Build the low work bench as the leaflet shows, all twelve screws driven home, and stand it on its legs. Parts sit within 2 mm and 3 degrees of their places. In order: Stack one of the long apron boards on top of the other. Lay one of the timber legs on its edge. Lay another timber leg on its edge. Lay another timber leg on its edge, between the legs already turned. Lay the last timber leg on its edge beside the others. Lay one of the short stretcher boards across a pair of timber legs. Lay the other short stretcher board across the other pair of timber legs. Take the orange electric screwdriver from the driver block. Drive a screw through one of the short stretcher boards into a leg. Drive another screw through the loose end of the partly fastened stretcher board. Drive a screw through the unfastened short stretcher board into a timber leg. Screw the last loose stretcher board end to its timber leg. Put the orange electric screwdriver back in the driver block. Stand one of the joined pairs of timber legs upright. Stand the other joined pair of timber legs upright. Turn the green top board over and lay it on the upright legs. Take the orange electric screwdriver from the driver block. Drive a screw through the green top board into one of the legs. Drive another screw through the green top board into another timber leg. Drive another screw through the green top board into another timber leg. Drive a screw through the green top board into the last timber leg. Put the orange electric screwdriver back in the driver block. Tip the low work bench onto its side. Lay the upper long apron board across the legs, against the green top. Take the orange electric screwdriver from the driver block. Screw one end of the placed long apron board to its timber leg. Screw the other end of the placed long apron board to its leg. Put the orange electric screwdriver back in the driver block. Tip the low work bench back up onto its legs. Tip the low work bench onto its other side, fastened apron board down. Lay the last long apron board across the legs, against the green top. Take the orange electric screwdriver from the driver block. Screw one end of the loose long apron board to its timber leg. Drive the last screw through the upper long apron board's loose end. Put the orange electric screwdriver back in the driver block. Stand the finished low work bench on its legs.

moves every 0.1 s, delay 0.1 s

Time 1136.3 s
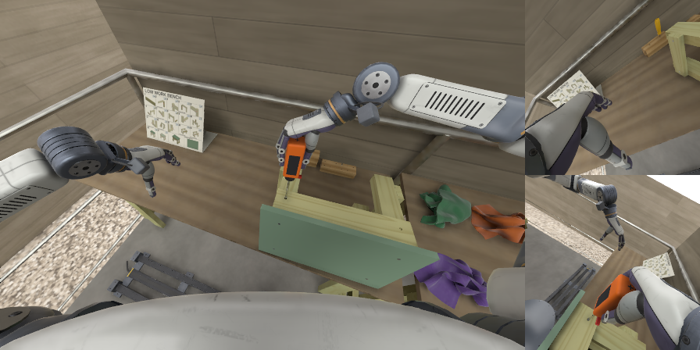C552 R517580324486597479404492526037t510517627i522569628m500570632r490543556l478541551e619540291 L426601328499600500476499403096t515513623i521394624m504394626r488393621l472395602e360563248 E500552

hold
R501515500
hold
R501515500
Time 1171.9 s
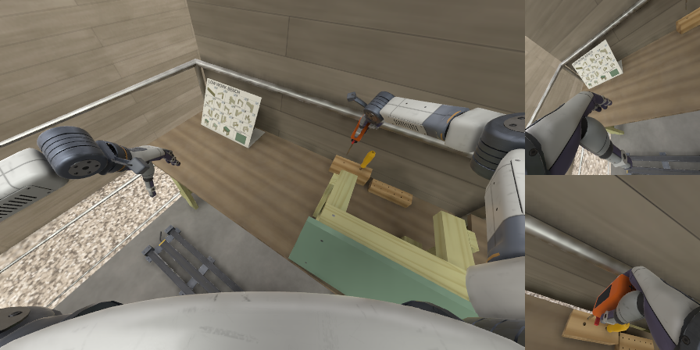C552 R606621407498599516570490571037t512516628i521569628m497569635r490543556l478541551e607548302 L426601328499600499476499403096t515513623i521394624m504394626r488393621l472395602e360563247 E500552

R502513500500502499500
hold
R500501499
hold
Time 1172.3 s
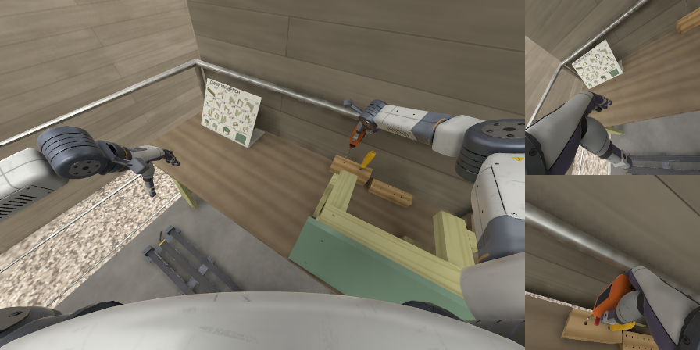C552 R606626408499599516572489569037t512516628i521569628m497569635r490543556l478541551e604553304 L426601328499600499476499403096t515513623i521394624m504394626r488393621l472395602e360563247 E500552

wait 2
R499496498
R499495496499500500500
R500497496
R500501498
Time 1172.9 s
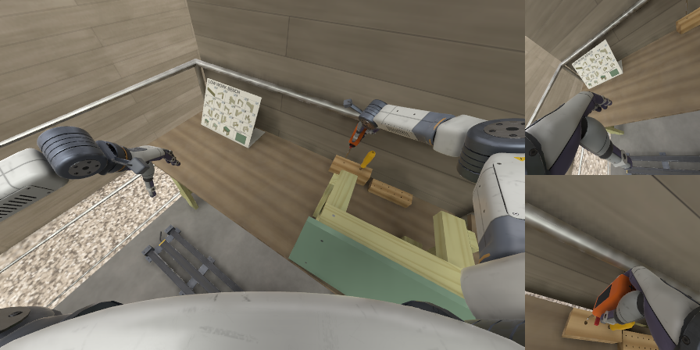C552 R606625407499599516572489569037t512516628i521569628m497569635r490543556l478541551e604552304 L426601328499600499476499403096t515513623i521394624m504394626r488393621l472395602e360563247 E500552

hold
R500500500
hold
hold
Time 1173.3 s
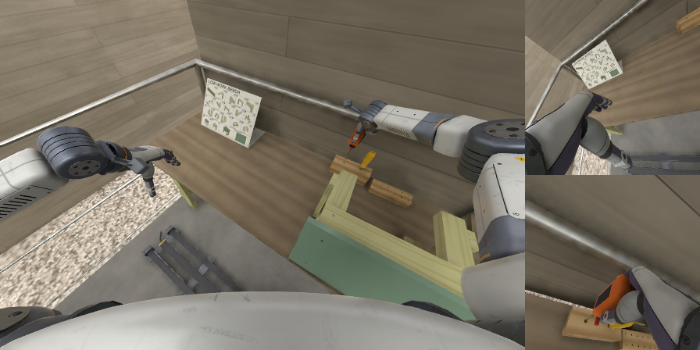C552 R606626407499599515572490569037t512516628i521569628m497569635r490543556l478541551e604553304 L426601328499600499476499403096t515513623i521394624m504394626r488393621l472395602e360563247 E500552

hold
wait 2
R500504499
R500508499
R500512499
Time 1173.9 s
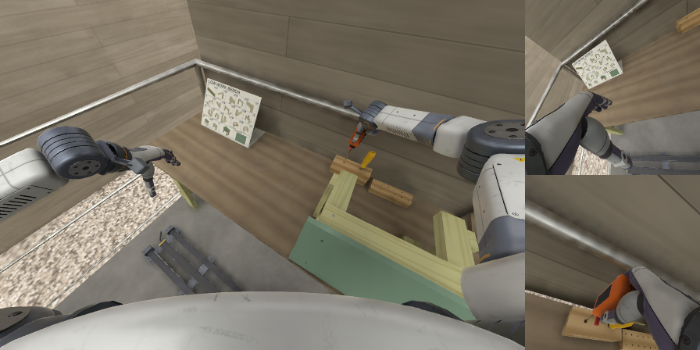C552 R606627406499599515572490569037t512516628i521569628m497569635r490543556l478541551e605553304 L426601328499600499476499403096t515513623i521394624m504394626r488393621l472395602e360563247 E500552

R500511500
R500511499
R499508499
R499506499
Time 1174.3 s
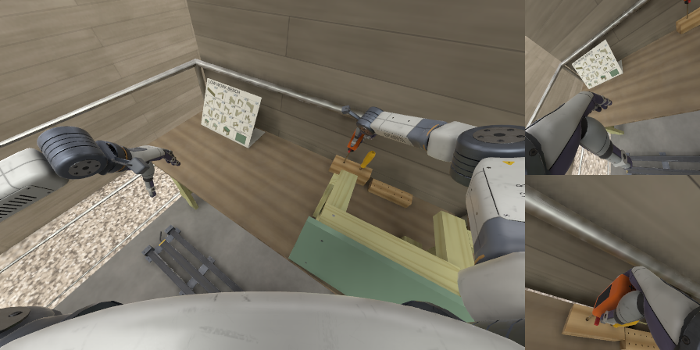C552 R606632406499599515572490569037t512516628i521569628m497569635r490543556l478541551e603556304 L426601328499600499476499403096t515513623i521394624m504394626r488393621l472395602e360563247 E500552

R500505499
R500503499
hold
hold
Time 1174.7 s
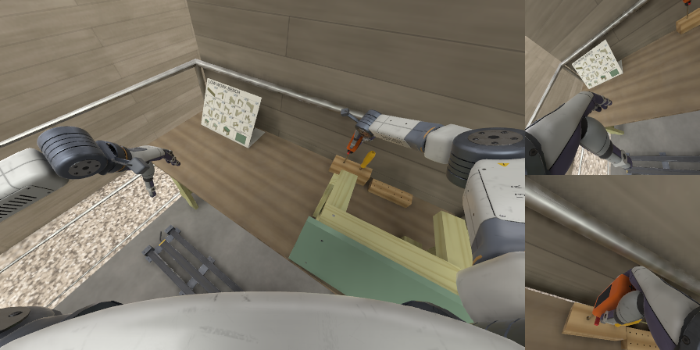C552 R607634406499599515572490569037t512516628i521569628m497569635r490543556l478541551e603557304 L426601328499600499476499403096t515513623i521394624m504394626r488393621l472395602e360563247 E500552

hold
R500505500
R500512500
R501521499e492509504
R501531499
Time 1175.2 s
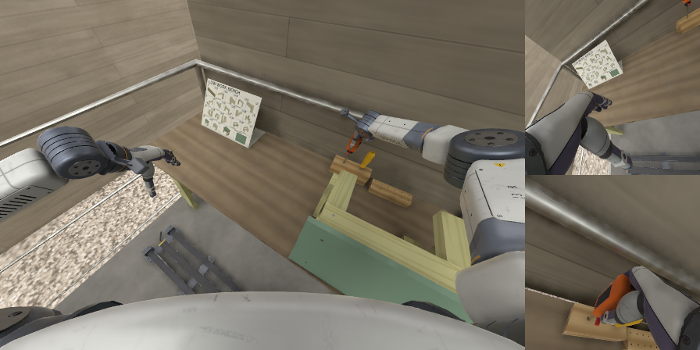C552 R607635407499599516572489569037t511516628i521569628m497569635r490543556l478541551e603558306 L426601329499600500476499403096t515513623i521394624m504394626r488393621l472395602e360563248 E500552

R502538499
R501525502
R500512499
R499503497
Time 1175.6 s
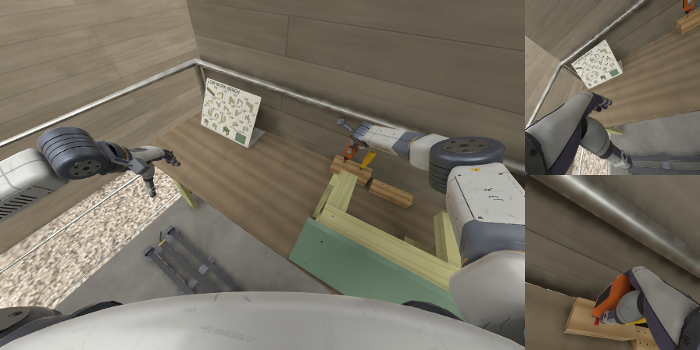C552 R606647406499599515572491569037t513516628i521569628m497569635r490543556l478541551e598564305 L426602328499600499476499403096t515513623i521394624m504394626r488393621l472395602e359563246 E500552

R500500498
hold
hold
hold
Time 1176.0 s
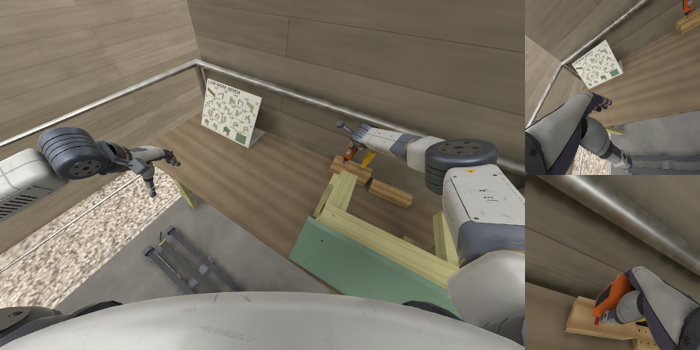C552 R607648406499599516572490569037t513516628i521569628m497569635r490543556l478541551e598566307 L426601328499600499476499403096t515513623i521394624m504394626r488393621l472395602e360563247 E500552

hold
R500498498
hold
R501499499
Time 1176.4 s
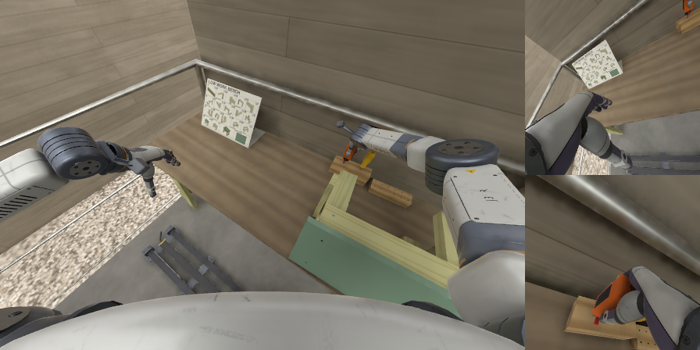C552 R607648406499599515572490569037t513517628i521569628m497569635r490543556l478541551e598566306 L426601328499600499476499403096t515513623i521394624m504394626r488393621l472395602e360563247 E500552

hold
hold
hold
R500499500t500510500i500496500m501494499
Rt500499500i500499500m500499500
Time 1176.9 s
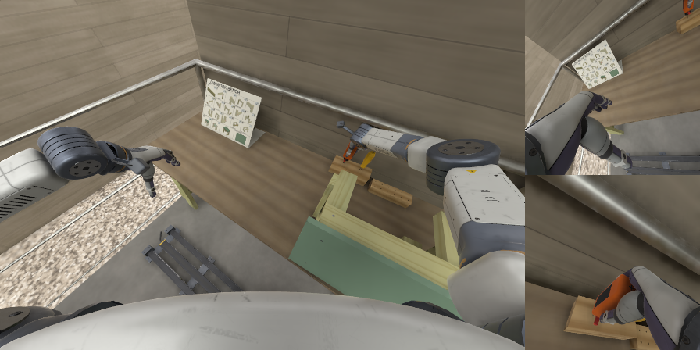C552 R607648406499599515572490569037t513516628i521569628m497569635r490543556l478541551e598565306 L426602328499600499476499403096t515513623i521394624m504394626r488393621l472395602e360563247 E500552

R500499499t500498500i499502500m499502500
Rt500497500i499504499m498504499
Rt500491499i499513497m499510495r500499502l500499501
Rt502482497i500524496m503517492r501497503l501497503
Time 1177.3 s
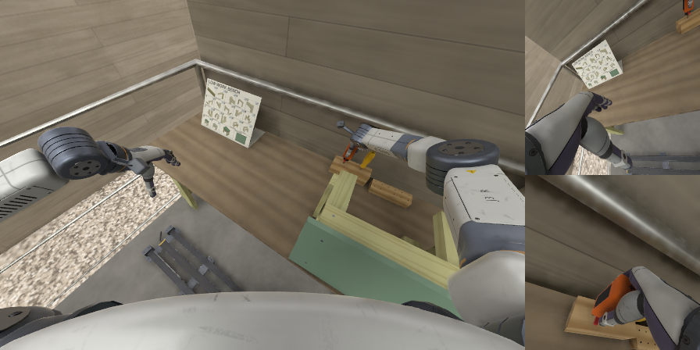C552 R607648406499599515572490569046t513511628i521573628m496572634r490543556l478541551e598566306 L426601328499600499476499403096t515513623i521394624m504394626r488393621l472395602e360563247 E500552

Rt503477495i502526495m506522493r500498506l501498505
Rt502484496i502511498m505514495r500499504
Ri502498501m505505498
Ri501493502m505499499r500500502l500500502
